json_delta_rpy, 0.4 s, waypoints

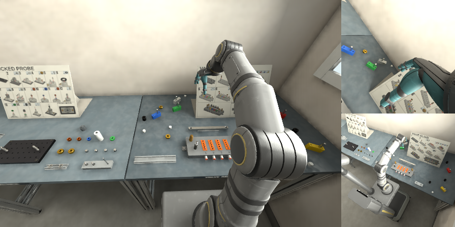R 536 -2 227, 0 0 -100, 97 22 0, 81, tips 13 -11 103, 18 89 104, 3 90 105. Base. Camera 24 157 551, 72 -2 -70, -3 -100 0

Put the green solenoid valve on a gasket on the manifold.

{"arm": {"position": {"x": -0.8, "y": -0.6, "z": 0.4}, "rotation": {"roll": 0.0, "pitch": -0.1, "yaw": 0.0}, "thumb": {"thumb_x": -0.2, "thumb_y": -0.1, "thumb_z": 0.1}, "index": {"index_x": 0.1, "index_y": -0.1, "index_z": 0.0}, "middle": {"middle_x": 0.0, "middle_y": 0.1, "middle_z": -0.1}}, "base": {"forward": 27.7, "left": 13.9, "turn_left": 0.0}}
